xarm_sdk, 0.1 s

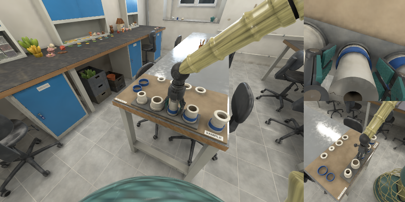R 603 -122 932, 1 0 -100, -46 -89 -1, 79. Base. Camera 134 1 1401, 74 1 -67, 2 -100 0
arm.set_servo_cartesian([603.0, -121.5, 932.3, -179.7, -0.2, -27.1])
arm.set_gripper_position(599)
base.move(0.0, 0.0, 0.0)

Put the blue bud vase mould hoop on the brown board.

arm.set_servo_cartesian([603.3, -121.7, 932.7, -179.7, -0.2, -27.1])
arm.set_gripper_position(379)
base.move(-0.1, 0.0, 0.0)
